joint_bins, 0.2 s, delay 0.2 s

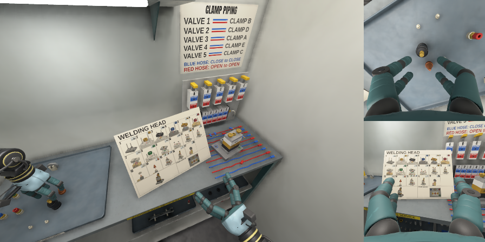R joints -38 37 -22 134 8 10 94, 356 -64 1012, 76 64 7, 64 -77 0, 112, tips 19 -66 131, 19 66 131, -19 66 131, -19 -66 131. L joints 103 115 -115 103 -99 78 84, 272 576 931, 0 0 -100, -7 100 0, 48, tips 19 32 131, 19 -32 131, -19 -32 131, -19 32 131. Torso joints 762. Base. Camera 136 15 1474, 77 12 -62, 16 -99 0

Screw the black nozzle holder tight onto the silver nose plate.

128 128 128 128 128 128 128 255 128 128 128 128 128 128 128 128 128 128 128 128 127 128 124 127 128 123 142 97 128 131 130 128 121 130 128 121 129 128 135 129 128 128 128 128
